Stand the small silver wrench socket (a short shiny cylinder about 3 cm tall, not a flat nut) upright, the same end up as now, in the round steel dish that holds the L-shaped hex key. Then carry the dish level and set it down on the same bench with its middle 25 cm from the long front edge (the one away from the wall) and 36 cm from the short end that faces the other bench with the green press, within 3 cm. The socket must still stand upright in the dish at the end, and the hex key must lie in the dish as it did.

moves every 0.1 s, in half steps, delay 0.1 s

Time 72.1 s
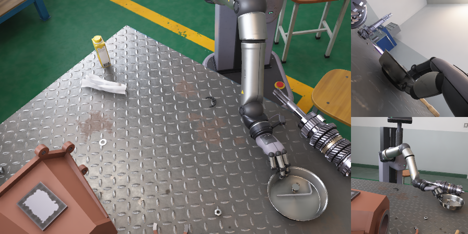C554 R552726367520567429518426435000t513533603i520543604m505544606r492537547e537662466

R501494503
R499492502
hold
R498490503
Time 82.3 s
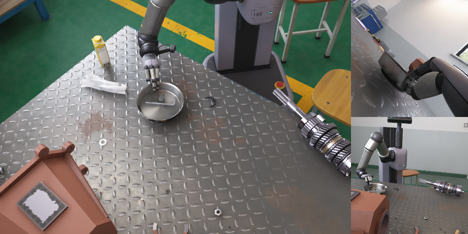C554 R463723449506569428511428432000t509533603i515543604m505544606r492537547e485644485

R483508518e475510509
R487508516e474508513
R489506512e476504519
R492502507e479500521
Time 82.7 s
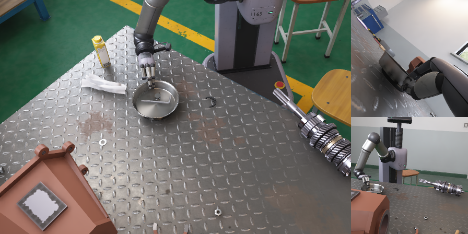C554 R460725452506570428511428431000t509533603i515543604m505544606r492537547e481646487

Re485498515
R499498502t508528485m498480485
hold
hold
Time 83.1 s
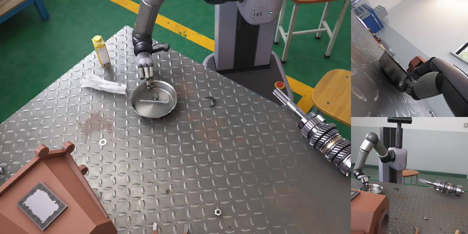C554 R459725452506569428511428431000t510533603i515543604m505544606r492537547e480645488

hold
R501496503
R501496503500498500500
R501498503502498501500
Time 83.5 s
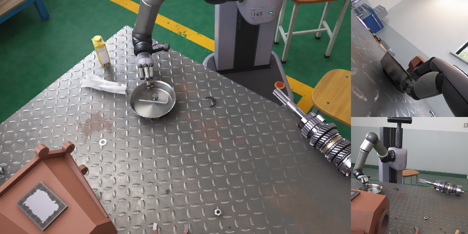C554 R459726452506570428511428431000t510533603i515543604m505544605r492537547e480645488

hold
R501500503503500502500
R501502503504500500500
R501502503506502501500
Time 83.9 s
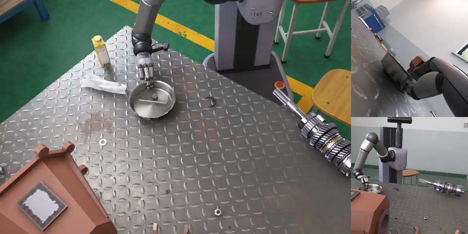C554 R459726452506571430512430430000t511533603i515543604m505544605r492537547e481645488

R501502503
R502502501504500500500
R502502501504500500500
R502502501
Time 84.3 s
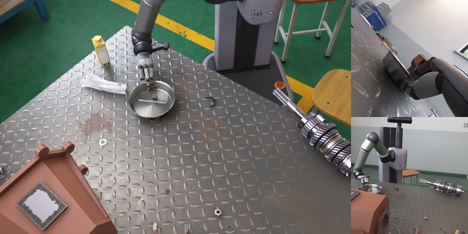C554 R459727453506573432511432427000t511533603i515543604m505543605r492537547e481645487

hold
R502500501502500501500
hold
Rt505528485i502487494m498480485
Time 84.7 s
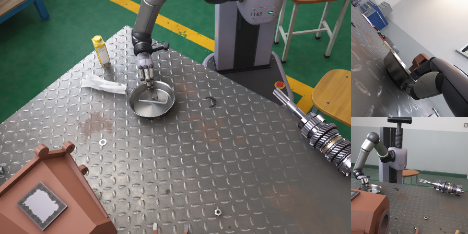C554 R459727453506574434512433426000t511533603i515543604m505543605r492537547e482645487

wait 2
R500500500t502515494i501492496m499489493
Rt500499500i499500500m500499500
Rt500499500i499501500m500501500
Rt500497500i499502500m500502500
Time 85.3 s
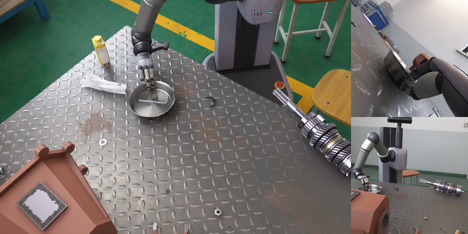C554 R459727453506575434512434426000t511532604i515544605m505545606r492537547e482645487

Rt500497500i499503500m500503499
Rt501492500i499508500m500509499r500499502
Ri501508501r500499504
Rt501496501i503507501r500499504
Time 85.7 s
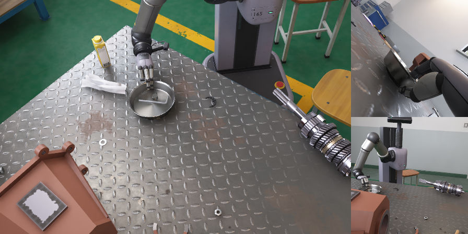C554 R459728453506575434512434426011t511526604i514549604m505551605r492536548e482645487

Ri504504501r500499505
Rr500499504
Rt501500500i502501500r500499504
hold
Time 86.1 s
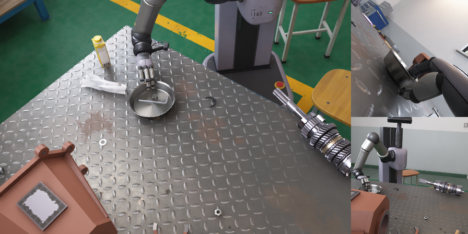C554 R459728453506575434512434426018t512524604i519555606m505555605r492534554e482645487

hold
Ri501500500
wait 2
R502496501
R502492501
R503486504
R502480505
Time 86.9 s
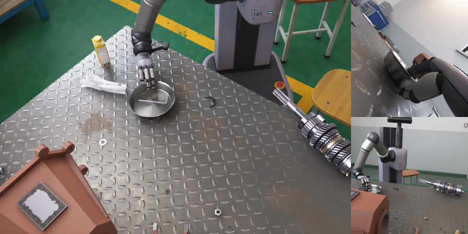C554 R459727453506575434512434426018t513524604i520555605m505555605r492534556e482645487

R501474507
R500468509
R500464512
R499460513
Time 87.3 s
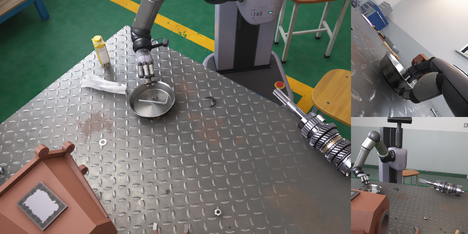C554 R459723454506575434512434426018t513524604i520555605m505555605r492534556e485642488

R501458514
R498454515
R500452516
R500452516
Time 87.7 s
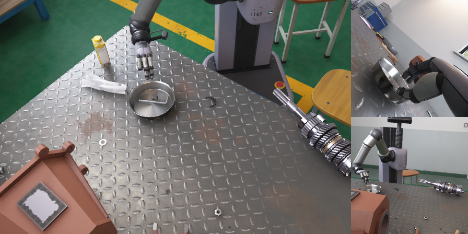C554 R458716457506575434512434426018t513524604i520555605m505555605r492534556e490637490

R500452516
R501452514
R501454514
R501456514
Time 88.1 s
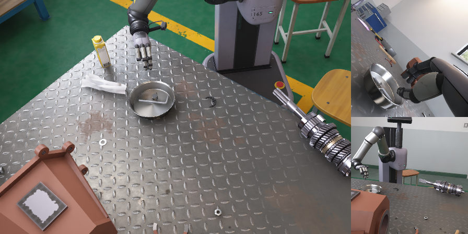C554 R458709459506575434512434426018t513524604i520555605m505555605r492534556e494634491

R499460513
R500464512
R501468510
R502472505
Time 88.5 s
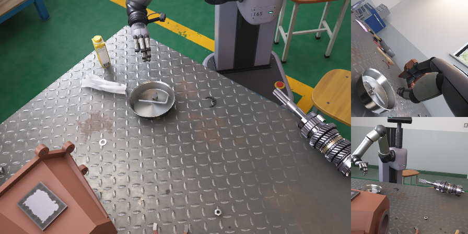C554 R458701461506575434512434426018t513524604i520555605m505555605r492534556e499631493

R503478504
R502486501
R502492501
hold
